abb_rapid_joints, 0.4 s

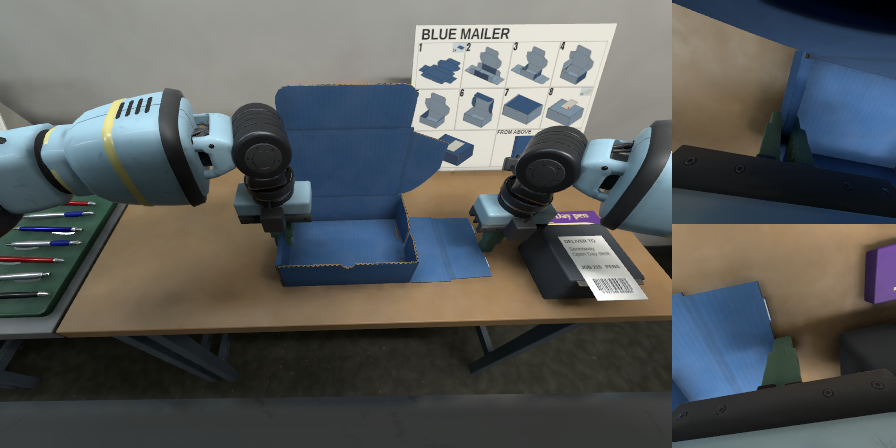R joints 113 56 -100 107 85 -79 50, 479 -298 863, 0 -1 -100, 2 -100 1, 0. L joints 112 27 -93 102 86 -87 77, 476 90 898, -1 0 -100, 3 -100 0, 9. Torso joints 417. Base. Head -1 52. Camera 183 -1 1316, 61 -1 -79, -1 -100 0
T_ROB_R: MoveAbsJ [112.9,56.4,-100.1,107.1,84.8,-79.1,50.0], vmax, fine, tool0;
T_ROB_R: g_MoveTo 0.0;
T_ROB_L: MoveAbsJ [112.0,27.2,-92.9,102.1,86.3,-86.6,76.6], vmax, fine, tool0;
T_ROB_L: g_MoveTo 8.9;
Set_torso [416.7];
Set_base [0.0,0.0,0.0];
Set_head [-0.7,52.2];

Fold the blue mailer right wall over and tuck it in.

T_ROB_R: MoveAbsJ [114.2,56.3,-98.6,107.9,86.5,-80.6,50.5], vmax, fine, tool0;
T_ROB_L: MoveAbsJ [111.6,27.2,-93.0,102.0,86.1,-86.0,76.5], vmax, fine, tool0;
T_ROB_L: g_MoveTo 1.1;
Set_base [-0.1,0.1,0.0];
